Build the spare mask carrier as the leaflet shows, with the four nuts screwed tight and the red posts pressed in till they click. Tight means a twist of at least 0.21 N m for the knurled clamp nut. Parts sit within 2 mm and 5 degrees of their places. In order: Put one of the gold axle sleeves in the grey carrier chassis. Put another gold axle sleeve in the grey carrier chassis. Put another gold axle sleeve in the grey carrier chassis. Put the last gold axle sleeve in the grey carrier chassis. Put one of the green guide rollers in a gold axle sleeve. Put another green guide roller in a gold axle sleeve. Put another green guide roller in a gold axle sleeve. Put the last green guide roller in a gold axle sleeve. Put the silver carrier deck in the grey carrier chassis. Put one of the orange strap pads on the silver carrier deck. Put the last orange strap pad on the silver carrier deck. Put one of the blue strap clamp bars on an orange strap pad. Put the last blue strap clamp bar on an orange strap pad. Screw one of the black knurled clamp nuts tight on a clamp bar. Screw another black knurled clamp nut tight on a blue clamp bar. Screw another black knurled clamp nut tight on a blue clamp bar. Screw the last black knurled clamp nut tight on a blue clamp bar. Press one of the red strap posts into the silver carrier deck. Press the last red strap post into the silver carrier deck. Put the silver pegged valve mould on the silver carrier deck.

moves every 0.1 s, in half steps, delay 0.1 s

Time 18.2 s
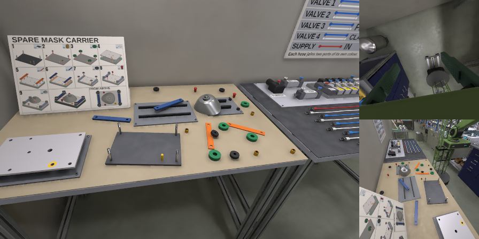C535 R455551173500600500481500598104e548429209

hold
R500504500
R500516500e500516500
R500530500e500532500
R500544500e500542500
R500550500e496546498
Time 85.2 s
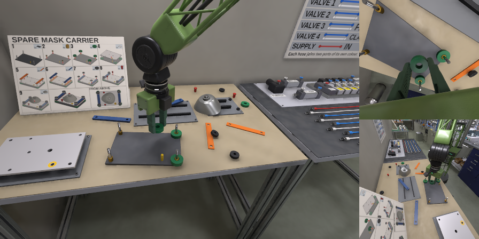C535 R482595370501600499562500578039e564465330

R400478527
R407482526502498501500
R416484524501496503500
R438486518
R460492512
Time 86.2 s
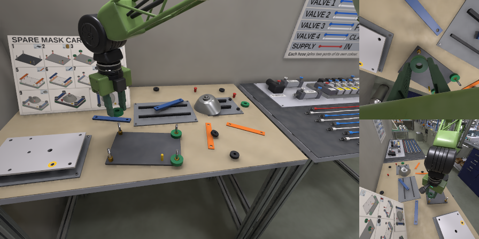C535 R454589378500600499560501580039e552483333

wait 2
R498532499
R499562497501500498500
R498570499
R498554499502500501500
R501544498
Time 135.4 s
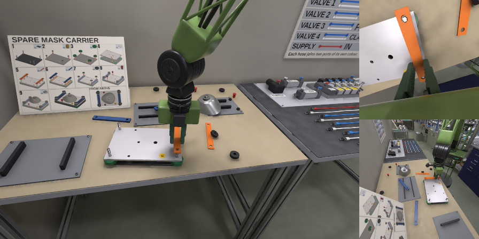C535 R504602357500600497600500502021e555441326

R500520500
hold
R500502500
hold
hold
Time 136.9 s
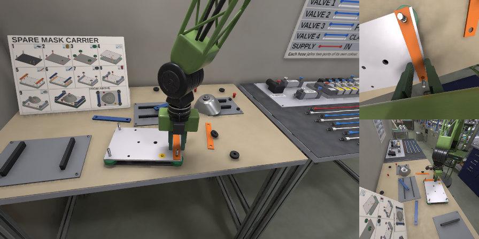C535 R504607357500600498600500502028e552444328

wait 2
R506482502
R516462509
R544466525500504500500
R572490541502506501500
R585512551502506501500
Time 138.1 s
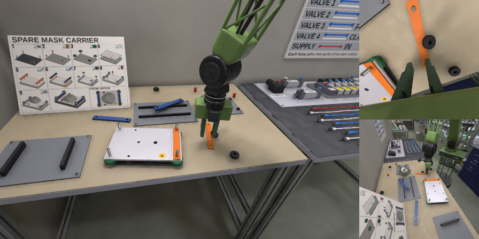C535 R532607373500600500600500495028e568439340

R518504510500502500500
hold
hold
hold
hold
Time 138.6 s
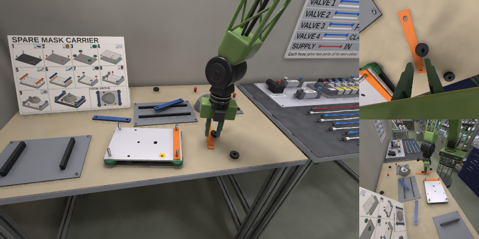C535 R535608375500600500600500494028e570439343

R498508495
R496518490
R496522490
R498522490
R499522493
R499520497
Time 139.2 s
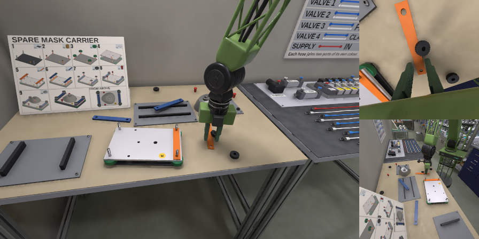C535 R535612373500600500600500494028e567442343

R500510500
hold
hold
R500500500501500498472
hold
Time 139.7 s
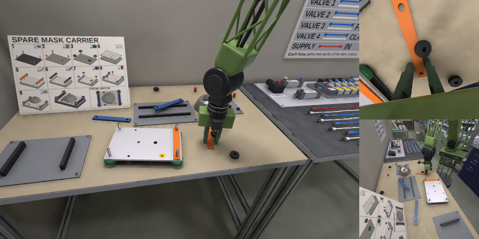C535 R534614373500600500600500494028e566444344

hold
hold
hold
hold
hold
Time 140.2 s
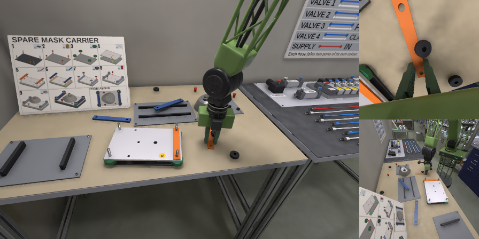C535 R534614373501600500600499494021e565444344

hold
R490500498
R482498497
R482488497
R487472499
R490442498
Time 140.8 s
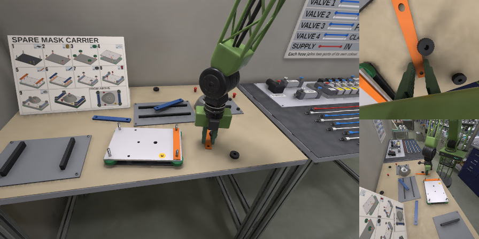C535 R532614372501600500600499494021e564443343

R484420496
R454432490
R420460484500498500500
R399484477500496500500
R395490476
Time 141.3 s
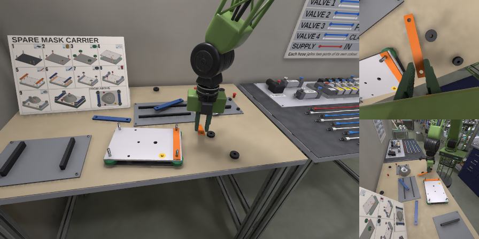C535 R521598370501600500600499494021e567436333

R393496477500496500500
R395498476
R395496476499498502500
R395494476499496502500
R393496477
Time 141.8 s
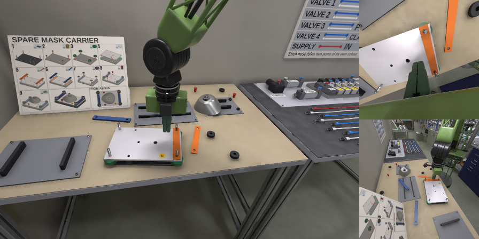C535 R493596363501600500600499497000e553442325

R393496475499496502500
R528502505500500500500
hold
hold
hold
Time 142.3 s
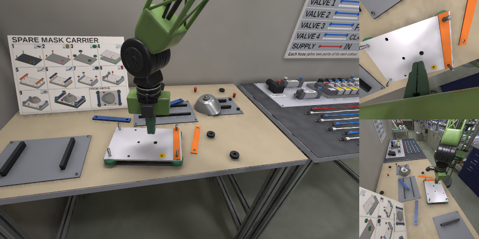C535 R485595362501600500600499498000e549444324

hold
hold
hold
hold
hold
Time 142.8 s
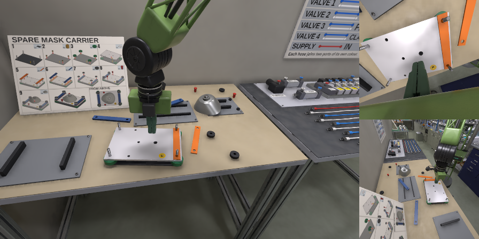C535 R484596361501600500600499499000e549445324

hold
R510486502
R524474506500502500500
R549486512500506500500
R572512519500510500530
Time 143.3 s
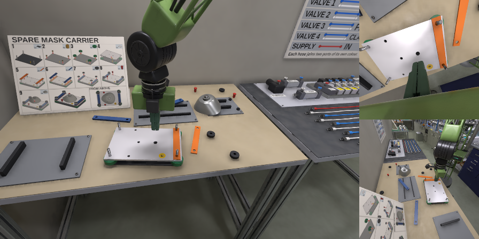C535 R490593362501600500600499497000e553441324

R584526522500512500500
R587526521500512500500
R589528520500512500500
R587528521500512500500
R573530518500510500500
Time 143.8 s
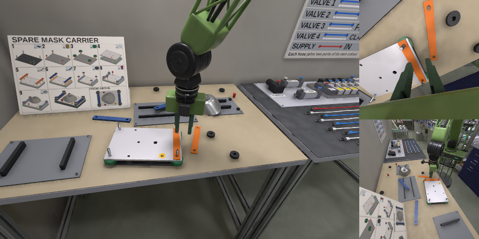C535 R513600368500600500599500485030e562439332

R557534513500508500500
R534534508
R512526503
R500516500
hold
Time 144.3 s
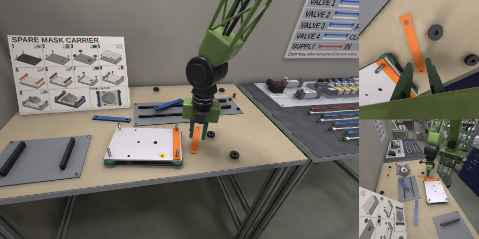C535 R521608370500600500598500482030e562441337

hold
hold
hold
R498518499
R496536500
R496536500
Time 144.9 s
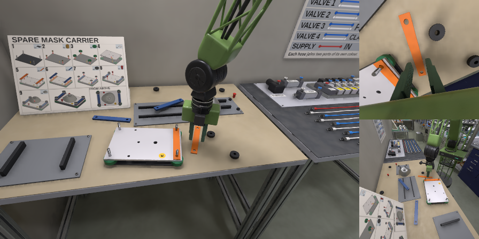C535 R521610370500600500598500482030e561442338

R498520499
R501508498
R500504500
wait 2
R500500500500500500470
hold
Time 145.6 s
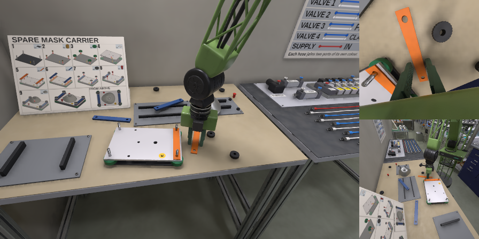C535 R521614370500600500598500482030e558446340

hold
hold
hold
hold
hold
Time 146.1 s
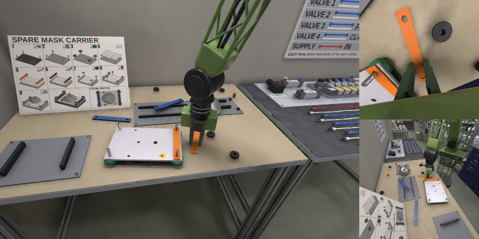C535 R521614370500600500598500482021e558446340

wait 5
R500476500
R497450501
R482428497500498500500
R457424493500496500500
R428440485500494500500
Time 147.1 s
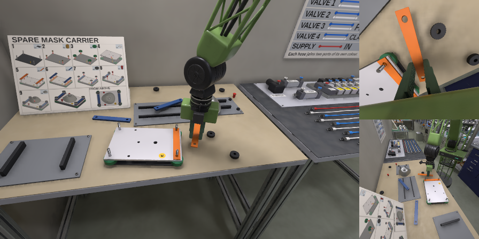C535 R518603370500600500599500483021e563438333

R407464483500492500500
R396484480500492500500
R394486479500492500500
R394486479499492502500
R394490479499492502500
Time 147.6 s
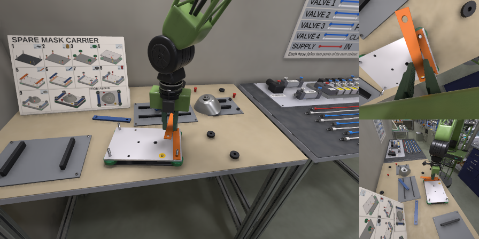C535 R492594364501600500599499490021e553442325

R396488480500492500500
R396486480500492500500
R396488480499492502500
R396490480501492503500
R403494483502492501500
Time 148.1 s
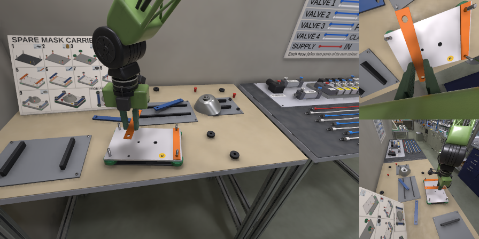C535 R463591359501600500600499498021e539452320

R417500485500492500500
R449516492
R480526496
R496520498
hold
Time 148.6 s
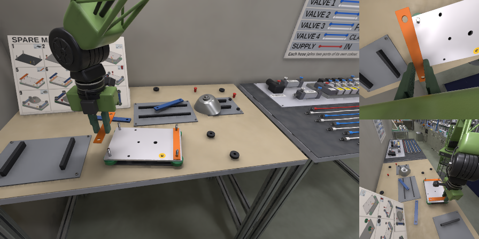C535 R449593356501600500600499502021e531459319

hold
hold
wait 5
R504506500
R511512500
R517516501
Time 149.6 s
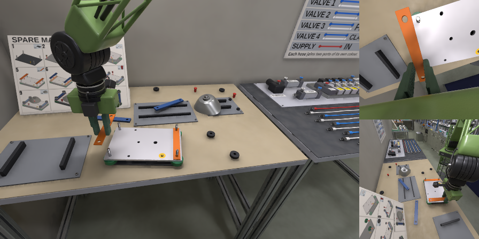C535 R449594356501600500600499502021e531459319

R522516500
R520514500499500502500
R515514500
R508514501
R502516501
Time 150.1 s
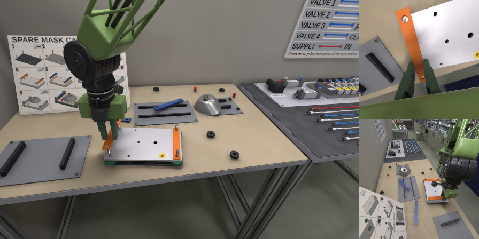C535 R454599356500600499600500502021e532459320

R500518500
R500522500
R500524500
R500520500
R500510500
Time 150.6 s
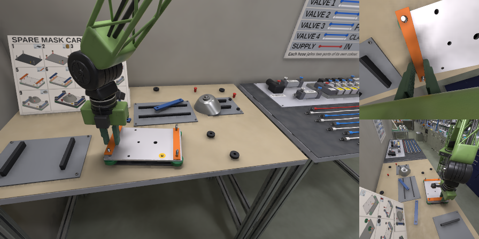C535 R454604356500600499600500502021e530461321

hold
hold
R500508500
R500514500
R500512500
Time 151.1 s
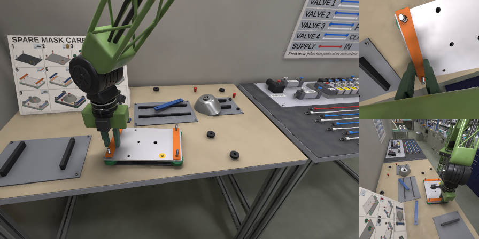C535 R454606356500600499600500502021e530462321

R500506500
hold
R500502500500500500514
R500502500500500500507
hold
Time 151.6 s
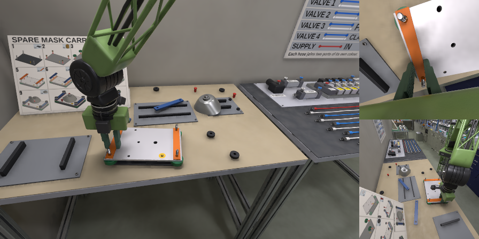C535 R454608356500600500600500502027e529463321

hold
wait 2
R499480502
R499458508500498500500
R497446523500484500500
R493452536500468500500
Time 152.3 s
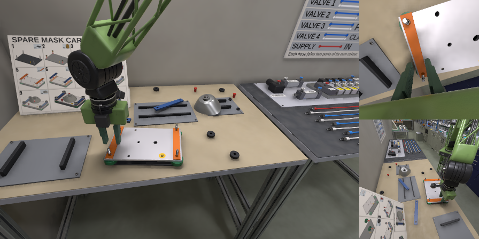C535 R454601357500600500600500504028e531461321

R491472548500452500500
R489486556500440500504
R488500564500436500500
R489504567500436500500
R489504567500434500500
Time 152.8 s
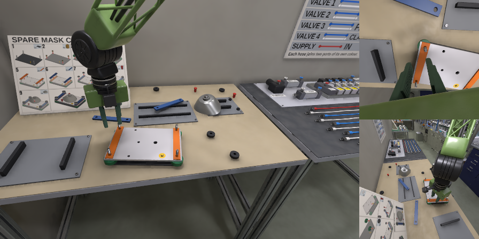C535 R451596372500600500585500552032e533463327

R488504569500434500500
R488504569500436500500
R487504568502436501500
R489506567502434501500
R491510563500436500500
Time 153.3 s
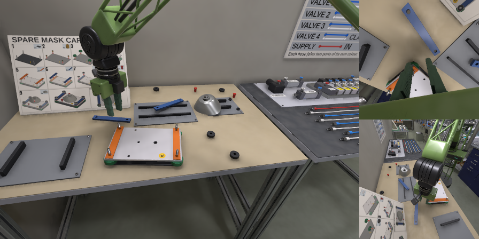C535 R448597390500600500539500592032e531472338

R491524553500450500500
R493540538500468500500
R495542517502484501500
R498534504
R500516500
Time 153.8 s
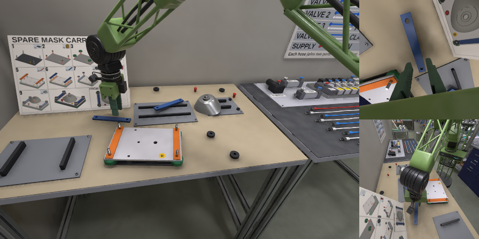C535 R446605401500600500506500600032e529482346

R500506500500500500500
hold
hold
hold
R498518499
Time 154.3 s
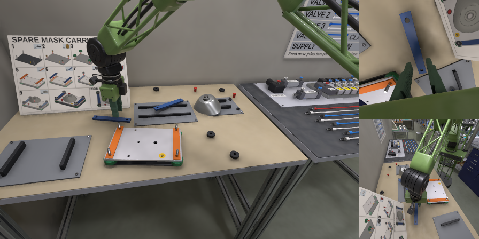C535 R446607401500600500506500600032e528483346

R498534499
R498538499
R501526498
R500512500
hold
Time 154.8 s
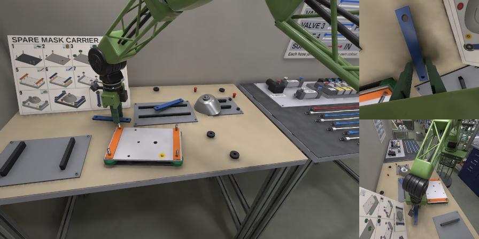C535 R446614400500600500506500600032e526487347

R500500500
hold
R498500499500500500468
hold
R500500500
hold
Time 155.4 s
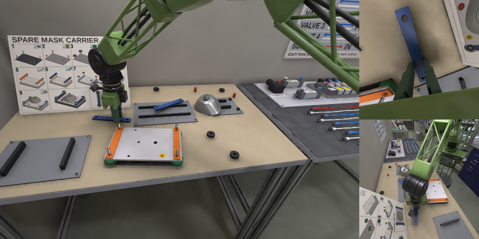C535 R445614400500600500506500600022e526487347

hold
hold
hold
hold
R500476500
R499450497
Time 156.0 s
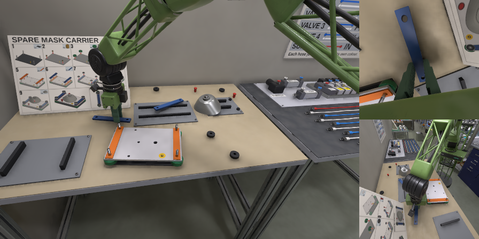C535 R445614400500600500506500600021e526487347

R501428483499510502500
R501428466500524500500
R503444451500544500500
R504468443500562500500
R506486435498570499500
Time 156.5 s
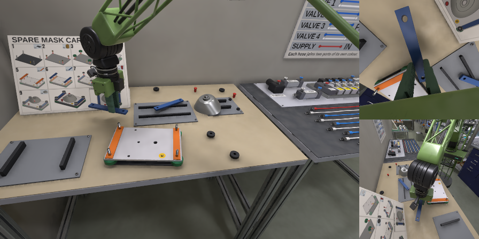C535 R446597392500600500531500595021e530476341

R504490428498570499500
R503492425500570500500
R505492426500570500500
R505492426498570499500
R504492428498570499500
